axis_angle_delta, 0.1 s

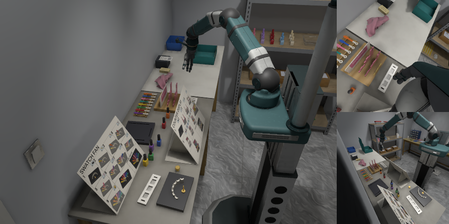R 442 -474 349, 21 52 -83, -19 -81 -56, 96, tips 15 -12 123, 21 106 124, 4 106 125. Base. Camera 320 1099 1193, 12 -79 -60, -99 -13 -3

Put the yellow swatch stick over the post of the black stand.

position: 0.3 0.1 -0.2; rotation: 0.34 0.91 0.23 0.2
base: 4.0 0.0 -0.6
